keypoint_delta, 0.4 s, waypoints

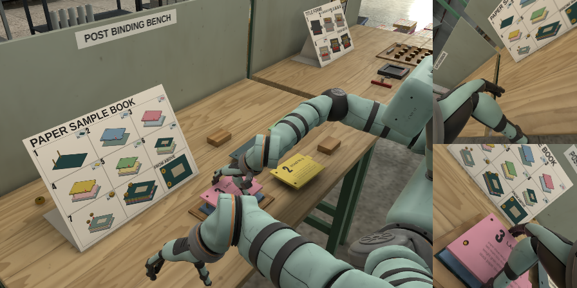R 47 655 755, 3 100 2, -75 1 66, 81, tips 13 -17 99, 18 97 99, 4 96 102. L -60 567 420, 0 100 0, 98 0 -21, 81, tips 13 10 103, 18 -89 104, 3 -90 105. Base. Camera 711, 1 55 84, 100 -1 0

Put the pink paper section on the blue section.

R499516501500500498500501498t500510503i500496502m500492502 B500500500
